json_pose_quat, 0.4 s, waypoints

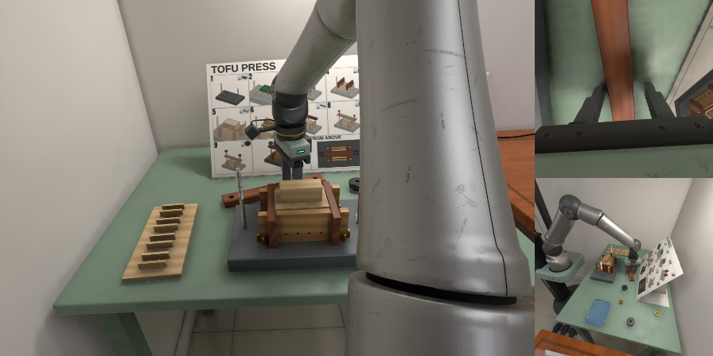R 602 37 777, 0 0 -100, 96 29 0, 56. Base. Camera -23 82 1156, 87 2 -50, -1 -100 -6
{"arm": {"position": [0.602, 0.037, 0.777], "rotation": [0.000, 0.595, 0.804, -0.001], "gripper": 0.056}, "base": [0.000, 0.000, 0.000]}

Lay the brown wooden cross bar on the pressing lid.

{"arm": {"position": [0.598, 0.036, 0.777]}}
